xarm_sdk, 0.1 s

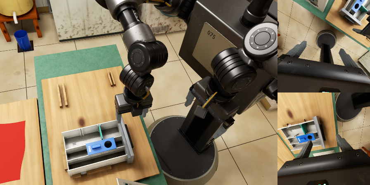R 473 -25 186, 0 0 -100, -96 29 0, 79. L 357 149 332, 0 0 -100, 0 -100 0, 110. Base. Camera 740 291 909, -39 -43 -81, -82 56 9
right.set_servo_cartesian([473.3, -24.6, 185.6, -179.9, 0.0, -106.7])
right.set_gripper_position(614)
left.set_servo_cartesian([357.0, 149.2, 331.6, 180.0, 0.0, 0.0])
left.set_gripper_position(850)
base.move(0.0, 0.0, 0.0)

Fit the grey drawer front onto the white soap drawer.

finish()
